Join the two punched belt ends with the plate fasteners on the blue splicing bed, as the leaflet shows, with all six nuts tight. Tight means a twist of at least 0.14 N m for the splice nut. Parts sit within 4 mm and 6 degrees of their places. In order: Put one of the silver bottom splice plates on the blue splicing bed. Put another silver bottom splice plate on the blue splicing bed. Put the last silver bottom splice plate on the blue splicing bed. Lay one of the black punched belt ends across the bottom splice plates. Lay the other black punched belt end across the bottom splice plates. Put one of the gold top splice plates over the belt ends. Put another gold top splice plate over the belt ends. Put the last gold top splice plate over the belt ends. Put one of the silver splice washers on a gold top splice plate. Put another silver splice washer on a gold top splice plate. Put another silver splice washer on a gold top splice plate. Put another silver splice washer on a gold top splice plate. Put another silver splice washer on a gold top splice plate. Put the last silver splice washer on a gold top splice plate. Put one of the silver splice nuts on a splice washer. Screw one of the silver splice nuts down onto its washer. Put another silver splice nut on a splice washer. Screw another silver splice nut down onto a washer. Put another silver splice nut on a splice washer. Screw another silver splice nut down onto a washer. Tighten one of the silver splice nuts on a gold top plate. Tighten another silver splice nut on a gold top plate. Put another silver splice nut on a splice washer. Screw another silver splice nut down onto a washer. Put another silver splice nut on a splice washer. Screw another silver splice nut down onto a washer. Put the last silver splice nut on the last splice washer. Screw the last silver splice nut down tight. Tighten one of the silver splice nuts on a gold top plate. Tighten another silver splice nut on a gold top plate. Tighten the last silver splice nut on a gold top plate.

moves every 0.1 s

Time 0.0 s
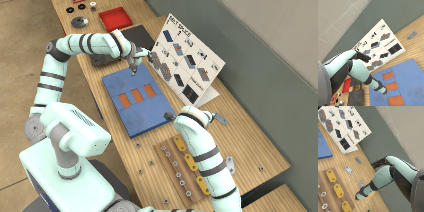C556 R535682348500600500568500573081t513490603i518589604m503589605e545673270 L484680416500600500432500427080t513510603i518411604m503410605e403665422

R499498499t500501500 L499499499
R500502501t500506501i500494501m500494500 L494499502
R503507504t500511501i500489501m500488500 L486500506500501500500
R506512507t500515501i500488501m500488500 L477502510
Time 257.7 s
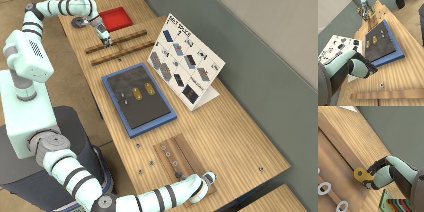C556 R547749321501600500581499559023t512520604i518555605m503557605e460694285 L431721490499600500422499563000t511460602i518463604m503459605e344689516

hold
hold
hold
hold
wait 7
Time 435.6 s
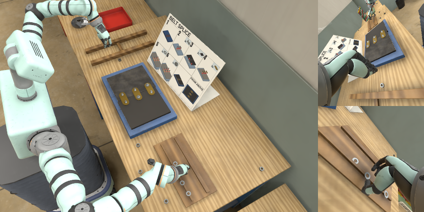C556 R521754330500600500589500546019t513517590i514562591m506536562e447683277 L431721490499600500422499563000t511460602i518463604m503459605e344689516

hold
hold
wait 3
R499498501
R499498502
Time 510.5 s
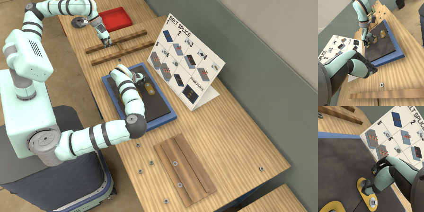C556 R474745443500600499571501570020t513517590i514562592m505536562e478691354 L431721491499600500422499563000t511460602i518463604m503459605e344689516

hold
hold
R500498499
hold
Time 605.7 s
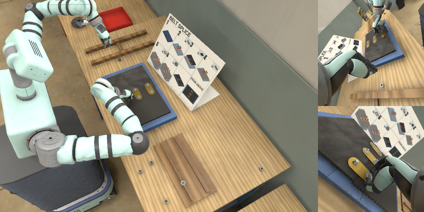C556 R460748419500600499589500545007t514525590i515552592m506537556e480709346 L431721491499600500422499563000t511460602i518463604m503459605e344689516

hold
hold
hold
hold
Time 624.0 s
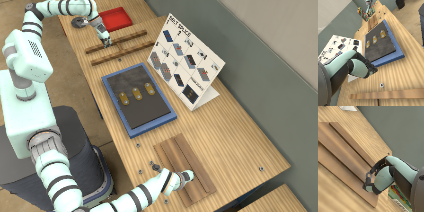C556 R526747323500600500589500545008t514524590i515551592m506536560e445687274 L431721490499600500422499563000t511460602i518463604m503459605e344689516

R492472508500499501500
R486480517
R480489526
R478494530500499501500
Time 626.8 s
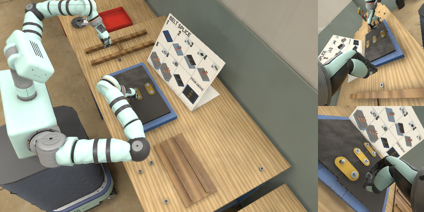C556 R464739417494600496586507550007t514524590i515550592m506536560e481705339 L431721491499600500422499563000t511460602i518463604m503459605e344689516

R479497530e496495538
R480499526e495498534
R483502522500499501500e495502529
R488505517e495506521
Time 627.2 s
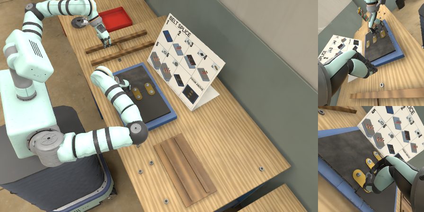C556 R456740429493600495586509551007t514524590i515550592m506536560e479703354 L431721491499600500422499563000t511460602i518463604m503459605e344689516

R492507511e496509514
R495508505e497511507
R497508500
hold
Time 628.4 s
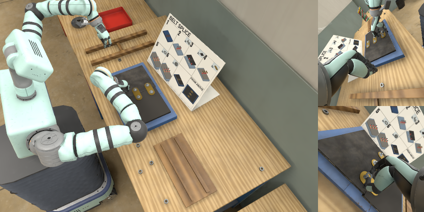C556 R455744431493600496586508551007t514524590i515550592m506536560e478707358 L431721491499600500422499563000t511460602i518463604m503459605e344689516

hold
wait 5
R501499499
R501501499
R501502499
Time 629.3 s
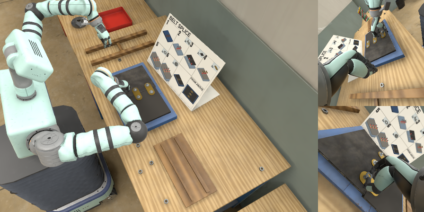C556 R455745431493600495586508551007t514524590i515550592m506536560e478707357 L431721491499600500422499563000t511460602i518463604m503459605e344689516

R501501499
hold
R500499498
hold
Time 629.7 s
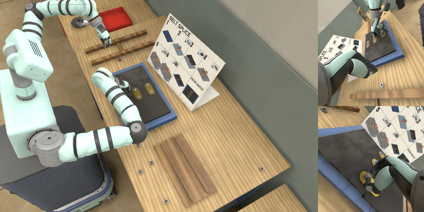C556 R456746431493600496586508551007t514524590i515550592m506536560e478708357 L431721491499600500422499563000t511460602i518463604m503459605e344689516

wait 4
R499498499
hold
R499499498
hold
R499500499
R499502499
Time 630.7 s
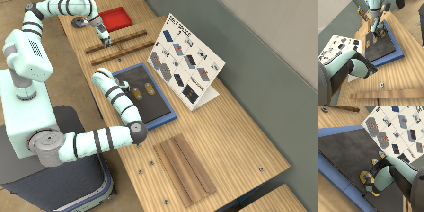C556 R455746431493600496586508551007t514524590i515550592m506536560e478708357 L431721491499600500422499563000t511460602i518463604m503459605e344689516

R499503499
R500503499t500501500
R500502499
R499502499i500499500
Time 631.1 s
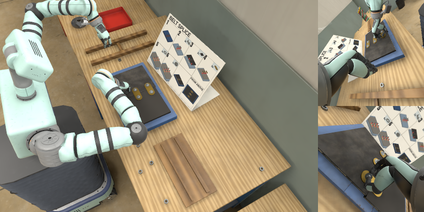C556 R455748431493600495586508551005t515525590i515549591m506536560e477710357 L431721491499600500422499563000t511460602i518463604m503459605e344689516

hold
Rt500501500i500499500
Ri500499500
hold
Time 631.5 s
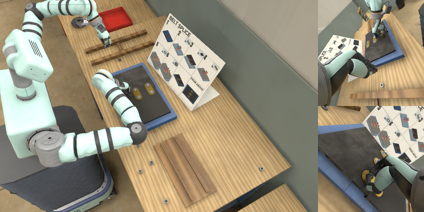C556 R455748431493600496586508551004t514526590i515548592m506536560e477710357 L431721491499600500422499563000t511460602i518463604m503459605e344689516

Rt500501500i500499500
Rt500502500i500499500
hold
Ri500499500
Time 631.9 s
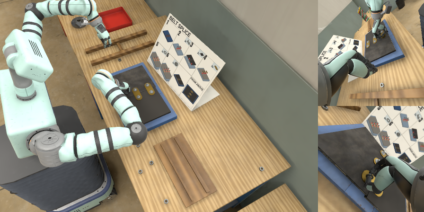C556 R455748431493600496586508551003t514526591i515547592m506536560e477710357 L431721491499600500422499563000t511460602i518463604m503459605e344689516

hold
hold
hold
hold
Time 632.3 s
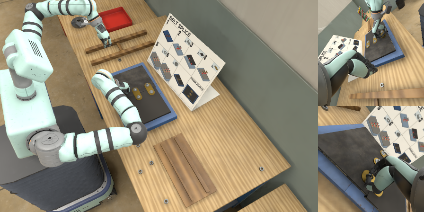C556 R455748431493600496586508551003t514526591i515547592m506536560e477710357 L431721491499600500422499563000t511460602i518463604m503459605e344689516

hold
hold
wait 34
Rt500501500i500501500
Rt500499500i499505500m500500501
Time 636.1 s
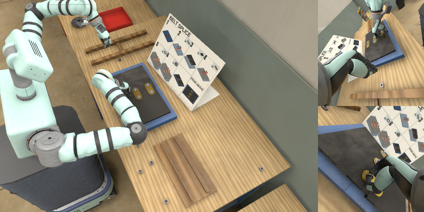C556 R455748431493600496586508551003t514526591i515547592m506536560e477710357 L431721491499600500422499563000t511460602i518463604m503459605e344689516

Rt500497500i499508500m500500502
R500499498t500496500i499508500
hold
Ri500503500
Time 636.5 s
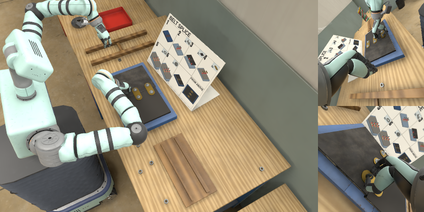C556 R455748431493600496586508551010t514523591i515555591m506536562e477710357 L431721491499600500422499563000t511460602i518463604m503459605e344689516

Ri500502500
Ri500502500
hold
Ri499500500
R499497499i500499500
R499496499
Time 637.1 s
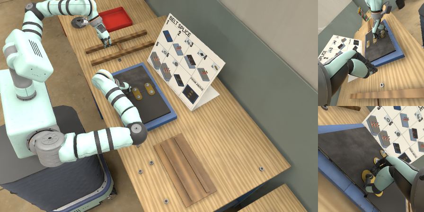C556 R455748431493600496586508551012t514522591i514557591m506536562e477710357 L431721491499600500422499563000t511460602i518463604m503459605e344689516

R499495499
R499495498
R500494498
R500494499
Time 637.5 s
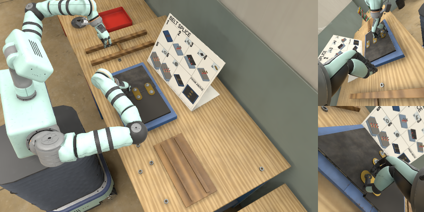C556 R455746431493600496586508551012t514522591i514556591m506536562e478708357 L431721491499600500422499563000t511460602i518463604m503459605e344689516

hold
R499497499
hold
hold
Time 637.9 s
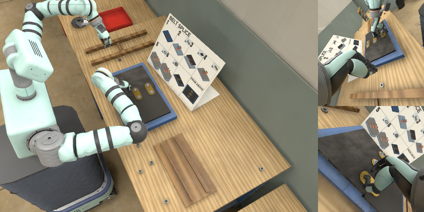C556 R455746431493600496586508551012t514522591i514556591m506536562e478707357 L431721491499600500422499563000t511460602i518463604m503459605e344689516

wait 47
Rt500504500i500497501
Rt500502499i500499500
Rt500504499i500497499m500500498
Rt500503500i500497500m499500500
Rt500500499i500497499
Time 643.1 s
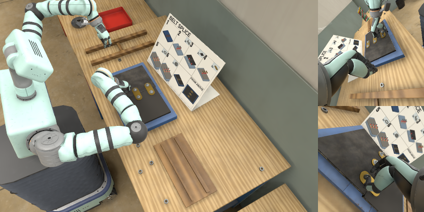C556 R455746431493600496586508551008t514525590i515554591m506536561e478707357 L431721491499600500422499563000t511460602i518463604m503459605e344689516

Rt500500501i500499500
Rt500499500i500499500m500500501
Rt500502499i500497499m500500499
Rt500499500i500499500m500500501
R500499499t500502499i500498499m500500499
R501499499t500501501i500501501m500500501
R501499500
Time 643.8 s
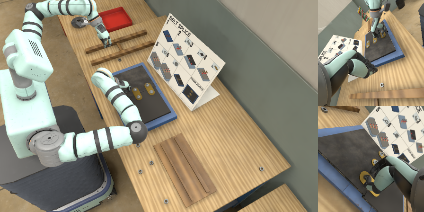C556 R456746431493600496586508551004t514527590i515551591m505536561e478708357 L431721491499600500422499563000t511460602i518463604m503459605e344689516

R501499501
R502499501
R502498500
R502499500
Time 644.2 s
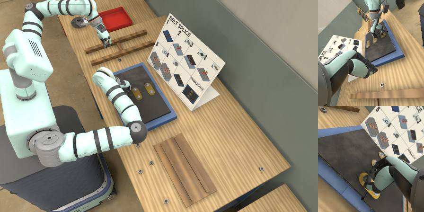C556 R457746432493600495586508551004t514527591i515552592m505536562e478708357 L431721491499600500422499563000t511460602i518463604m503459605e344689516

R502499500
R501498500
hold
hold
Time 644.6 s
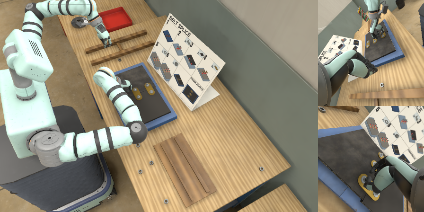C556 R457746432493600496586508551004t514527591i515552592m505536562e477708357 L431721491499600500422499563000t511460602i518463604m503459605e344689516

hold
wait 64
R500491498501499499500
R500483496502498497500e501495498
R501478490503497495500e503493491
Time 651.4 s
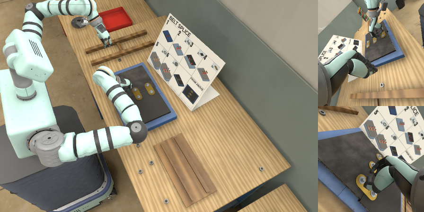C556 R458742432495600497585506552004t514527591i515552592m505536562e478707357 L431721491499600500422499563000t511460602i518463604m503459605e344689516

R503477482503495495500e505493482
R507483470502493497500e506500467
R510492459500492499500e505508453
R512496453500492500500e502512445
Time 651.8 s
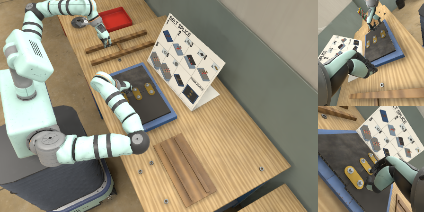C556 R460736422500600500580500559004t514527591i515552592m505536562e480706342 L431721491499600500422499563000t511460602i518463604m503459605e344689516

R513498452500492500500e497514442
R513499452499491500500e492514439
R513499451499491501500e485512437
R513499451499492501500e479509436
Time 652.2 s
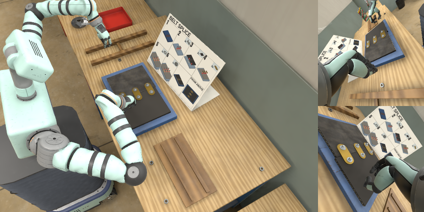C556 R467735399500600501571500571004t514527591i515552592m505536562e477711315 L431721491499600500422499563000t511460602i518463604m503459605e344689516

R513499451499492500500e472504437
R512498451499491500500e465499438
R513499452499491500500e460495442
R512504456499492500500e460497452
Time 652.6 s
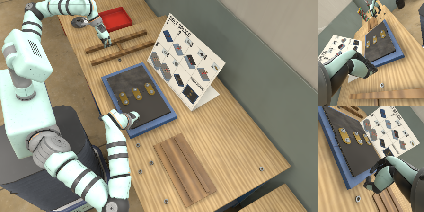C556 R473735378500600500560500580004t514527591i515552592m505536562e462711287 L431721490499600500422499563000t511460602i518463604m503459605e344688516

R511511463500494500500e465505464
R507519476500496500500
R503525489499498500500
R500522496
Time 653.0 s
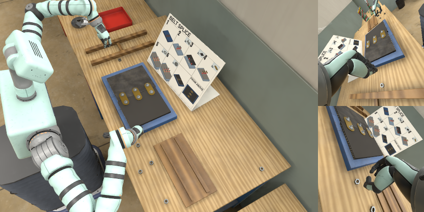C556 R476743367500600500555500584004t514527591i515552592m505536562e450716276 L431721490499600500422499563000t511460602i518463604m503459605e344689516

R498516498
R498507499
R499501499
hold
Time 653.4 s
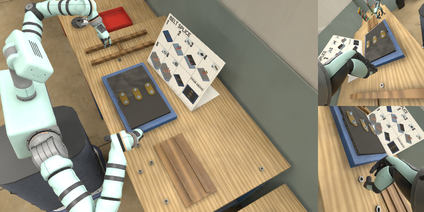C556 R476748366500600500555500584004t514527591i515552592m505536562e449719276 L431721490499600500422499563000t511460602i518463604m503459605e344689516

hold
hold
hold
R499499500
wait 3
Rt500498502i499502503
Rt501492508i498511510
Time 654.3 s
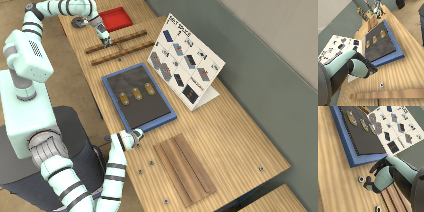C556 R476748367500600500555500584006t514526592i515553594m505536562e449719276 L431721490499600500422499563000t511460602i518463604m503459605e344689516

Rt500479513i497525513
Rt498468511i498529509
Rt499473505i500523502
Rt499484500
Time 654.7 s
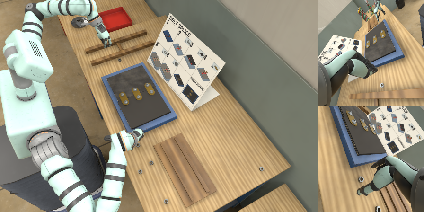C556 R476748367500600500555500584049t513498605i512583605m505536562e449719276 L431721490499600500422499563000t511460602i518463604m503459605e344689516

Rt499492498i501506498
Rt499495499
Ri500502500
Ri500500501
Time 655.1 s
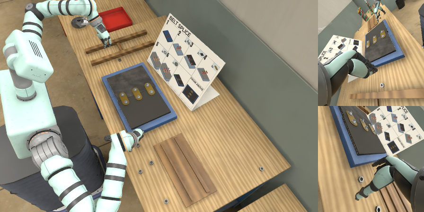C556 R476748367500600500555500584061t513489603i513589604m505536562e449719276 L431721490499600500422499563000t511460602i518463604m503459605e344689516

hold
Ri500499500
Ri500501499
hold
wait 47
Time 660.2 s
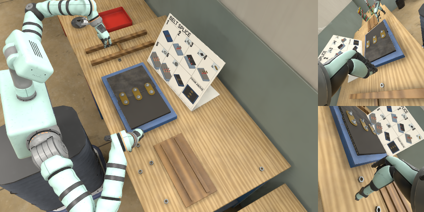C556 R476748367500600500555500584059t513489603i513585605m505536562e449719276 L431721490499600500422499563000t511460602i518463604m503459605e344689516

R499499500500496500500t500504501i500496500
R499500499500491500500t500509501i500491500
R499501499500487500500t500512501i500490500e498512502
R499502499500484500500t500513500i500493499
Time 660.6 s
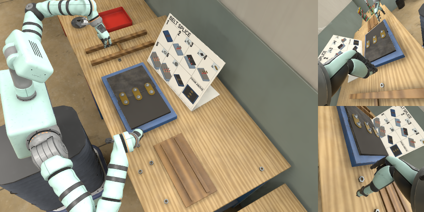C556 R476748366500600500547500588049t513495604i513578607m505536562e449722276 L431721490499600500422499563000t511460602i518463604m503459605e344689516

R499503499500483500500t500512500i500492499
R499503499500483500500t500512500i500489500
R499502499500483500500t500513500i500488500
R499502499500484500500t500511500i500495500
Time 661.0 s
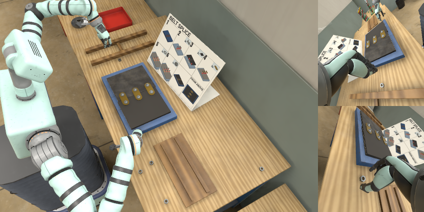C556 R476750366500600500519500598026t513512605i513565606m505536562e449725278 L431721490499600500422499563000t511460602i518463604m503459605e344689516

R499504499500485500500i500495500
R499505500500487500500t500501500i500495499m500500499
R499505500500491500500i500498500m500501500
R499506500t500501500i500498500e501510504
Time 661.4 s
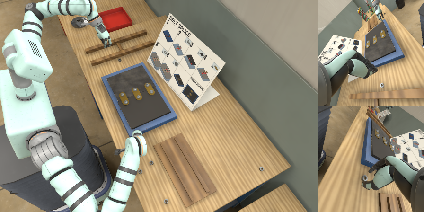C556 R476753366500600500500500600018t513517605i513559605m505536562e450728279 L431721490499600500422499563000t511460602i518463604m503459605e344689516

R499503500500499500500t500506499i500495499m500500499
Rt500502500i500498500m500500501
R499498499i500501500
Rm500500501
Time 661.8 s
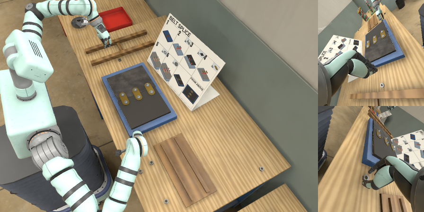C556 R476754366500600500499500600015t513520604i513558605m505536562e449729280 L431721490499600500422499563000t511460602i518463604m503459605e344689516

hold
hold
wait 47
R500501499
R501502499
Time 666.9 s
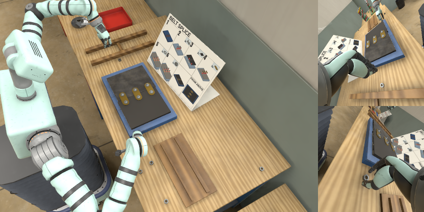C556 R476754366500600500499500600016t513519605i513560605m505536563e449730280 L431721490499600500422499563000t511460602i518463604m503459605e344689516

R500503499
R500503500
R500502500
R499501500
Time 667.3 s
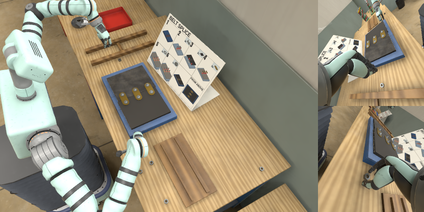C556 R477756366500600500499500600016t513519605i513560605m505536563e449731280 L431721490499600500422499563000t511460602i518463604m503459605e344689516

hold
R499500499
R499500499
Ri499500500
hold
Rt500503500i499498500
Rt500505500i500496500
hold
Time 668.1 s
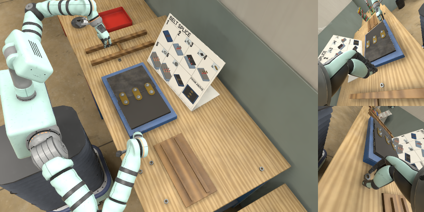C556 R477756366500600500499500600013t512522605i512558605m505536562e449731280 L431721490499600500422499563000t511460602i518463604m503459605e344689516

Rt500505500i500495500
Rt500504500i500495500
Rt500505500i500495500
Rt500505500i501494500
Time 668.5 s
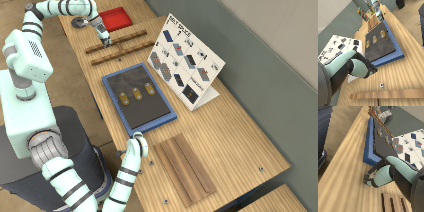C556 R477756367500600500499500600007t513527605i512555606m505536562e449731280 L431721490499600500422499563000t511460602i518463604m503459605e344689516

Rt500505500i501493500
R499500499t500501499i500496499
R500498499t500505498i501492497m500500499
R500496498t501507498i502492497m500500497
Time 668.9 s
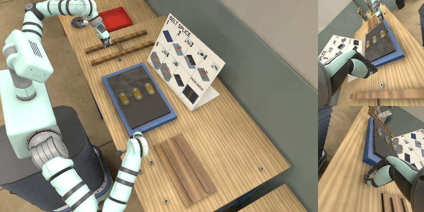C556 R477756367500600500499500600005t512527605i513553606m505536562e449731280 L431721490499600500422499563000t511460602i518463604m503459605e344689516

R499493498t501509498i501493498
R498492499m500500497
R499492499t501508498m500500497
R499493499i501492498
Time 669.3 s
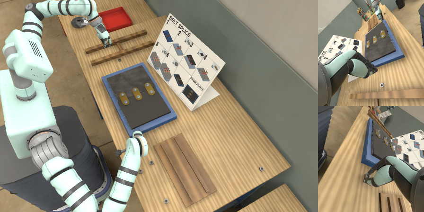C556 R477753366500600500499500600005t513528605i513553606m505537558e450729280 L431721490499600500422499563000t511460602i518463604m503459605e344689516

hold
Rm500500497
hold
hold
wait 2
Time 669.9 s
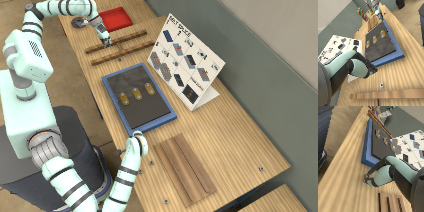C556 R477753366500600500499500600005t513528605i513553606m505537555e450728279 L431721490499600500422499563000t511460602i518463604m503459605e344689516

hold
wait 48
R500491500500501500500
R500483501500503500500
R499477500500504500500
